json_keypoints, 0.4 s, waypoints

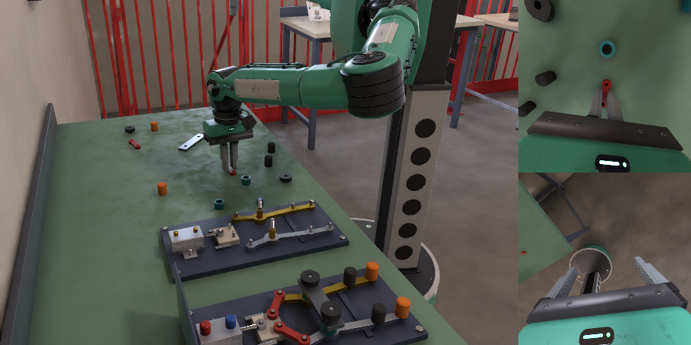R 456 -321 1143, -1 0 -100, -9 -100 0, 110. L 486 364 874, 0 1 -100, 93 37 0, 10. Base. Camera 471 1393 1397, -5 -88 -47, -100 6 0
{"right": {"points": [456.4, -321.7, 1263.3, 461.6, -256.7, 1143.4, 449.8, -386.2, 1143.2]}, "left": {"points": [485.8, 363.7, 994.4, 499.6, 369.9, 874.4, 471.6, 358.7, 874.4]}, "base": [0.0, 0.0, 0.000]}

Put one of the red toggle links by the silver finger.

{"right": {"points": [456.4, -321.1, 1263.4, 460.9, -256.2, 1143.5, 450.7, -385.8, 1143.3]}, "left": {"points": [485.8, 368.9, 1019.4, 495.2, 372.2, 899.4, 476.6, 364.7, 899.4]}, "base": [-0.2, 0.9, 0.000]}
